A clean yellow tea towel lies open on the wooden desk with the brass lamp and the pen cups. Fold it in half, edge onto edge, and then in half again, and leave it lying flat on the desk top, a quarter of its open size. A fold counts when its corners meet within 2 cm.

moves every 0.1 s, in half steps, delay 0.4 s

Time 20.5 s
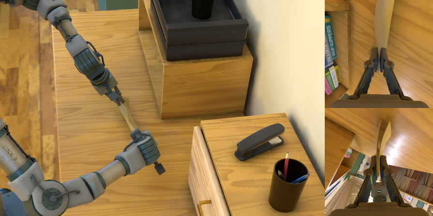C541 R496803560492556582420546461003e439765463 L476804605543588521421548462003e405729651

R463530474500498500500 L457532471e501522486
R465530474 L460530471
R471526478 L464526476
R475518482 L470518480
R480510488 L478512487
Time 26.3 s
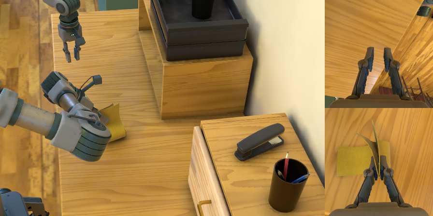C541 R464801578562577517547482414003e463746497 L432793651500600500412500452021e362718685

R477534532466500481500e474488618
R484532524467500483500e466494602
R489524515476502487500e468498577
R492516506484500490500e476498552
R496506501491500495500
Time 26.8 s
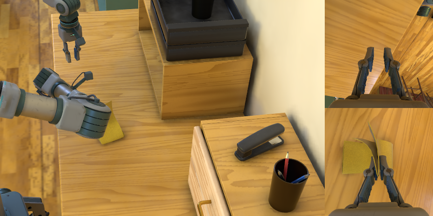C541 R457807586570571503544460420003e461743524 L432794651500600500412500452021e362718685

hold
hold
hold
R499496498501500502513
R499496498501500502517e504486507
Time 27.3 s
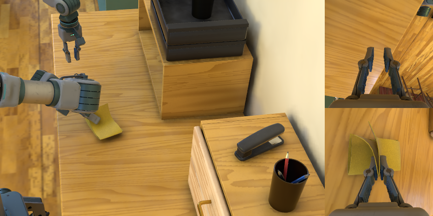C541 R455813590577563490538442428003e455742536 L432793651500600500412500452021e362718685

R498494501501498502500e503480513
R495492504e500480516
R490492513e492480528
R485492523e487478537
R480488532e479478546
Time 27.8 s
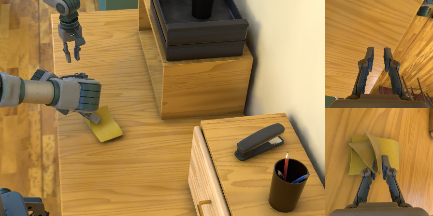C541 R455813590577564491539443428020e456740537 L432793651500600500412500452021e362718685

R478482536e478484542
R479470534
R483454527
R490434516e504448520
R496420501e513430512
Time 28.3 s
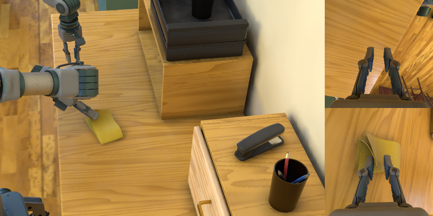C541 R451810597577564491540443428020e452734547 L432793651500600500412500452021e362718685

R507410486e521416500
R513406476501502502500e522400495
R516416466e518398490
R519428463e512408487
R516448469e505430491
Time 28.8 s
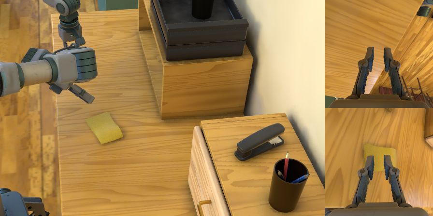C541 R449793600576564492540443429020e454720550 L432793651500600500412500452021e362718685

R512466477e505456488
R507482486
hold
hold
hold
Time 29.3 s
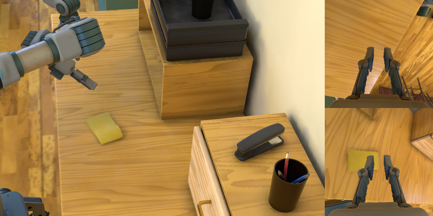C541 R453778593576564492540443428020e458698547 L432793651500600500412500452021e362718685

hold
hold
hold
hold
hold
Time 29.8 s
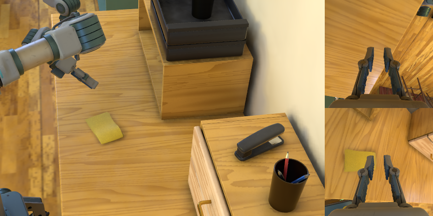C541 R454777592576564491540443428020e458698546 L432793651500600500412500452021e362718685

hold
hold
hold
hold
hold
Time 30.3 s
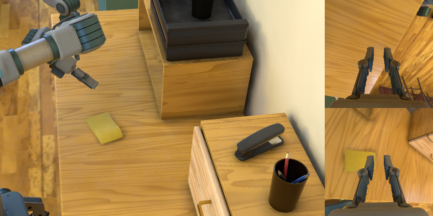C541 R454777592576564491540443428020e458698546 L432793651500600500412500452021e362718685

hold
